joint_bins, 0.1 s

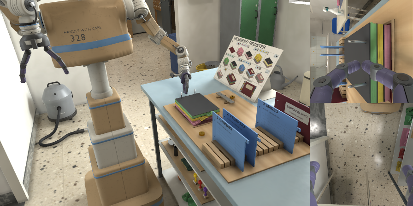R joints 126 7 -126 61 -84 45 44, 470 -216 394, 0 0 -100, 0 100 0, 126, tips 0 -74 146, 0 74 147. L joints -44 27 31 92 -42 26 24, 256 431 80, 85 -37 -37, -41 -3 -91, 1, tips 0 9 144, 0 -9 146. Torso joints 653. Base. Camera 1414 -108 679, -85 26 -46, 34 94 -10

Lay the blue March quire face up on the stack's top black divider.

128 128 128 128 128 128 128 255 128 128 128 128 128 128 121 129 136 146 129 118 131 5 128 130 129 128 127 128 128 128 128 128
